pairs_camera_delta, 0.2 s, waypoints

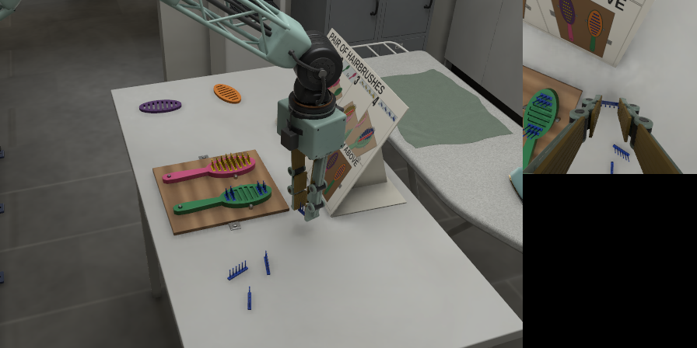R 95 64 1292, -1 80 60, 57 50 -66, 33. Base. Camera 1779, 1 -80 -60

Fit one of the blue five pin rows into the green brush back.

position x=-30 y=-31 z=+11 rotation rx=+0.1 ry=+2.9 rz=+2.8 grip=-9 | base forward=+0 left=+0 turn_left=+0.0
